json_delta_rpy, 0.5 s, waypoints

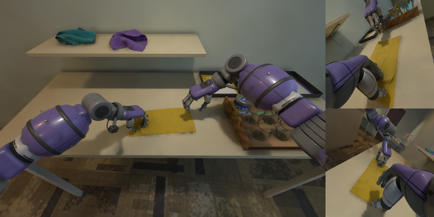R 577 -138 878, 0 9 -100, -4 100 9, 40, tips 14 19 124, 23 74 125, 6 75 125, -10 40 66. L 527 105 816, 3 -4 -100, -65 75 -5, 30, tips 15 -25 124, 24 -70 125, 6 -71 126, -10 -40 66. Base. Head 0 46. Camera 173 0 1294, 70 0 -72, 0 -100 0

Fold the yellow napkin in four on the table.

{"right": {"position": {"x": 0.1, "y": 0.1, "z": 0.1}, "thumb": {"thumb_x": 0.1, "thumb_y": -0.2, "thumb_z": 0.0}, "index": {"index_x": 0.0, "index_y": -0.6, "index_z": 0.0}, "middle": {"middle_x": 0.0, "middle_y": 0.2, "middle_z": 0.0}, "ring": {"ring_x": 0.0, "ring_y": -0.1, "ring_z": -0.6}}, "left": {"position": {"x": -5.4, "y": 6.3, "z": -2.0}, "grip": 0.55, "thumb": {"thumb_x": -0.4, "thumb_y": 15.9, "thumb_z": -0.2}, "index": {"index_x": 0.0, "index_y": -8.9, "index_z": 0.0}, "middle": {"middle_x": 0.0, "middle_y": -8.0, "middle_z": -0.8}, "ring": {"ring_x": 0.0, "ring_y": 0.0, "ring_z": 0.1}}, "base": {"forward": 0.2, "left": 0.0, "turn_left": 0.0}}
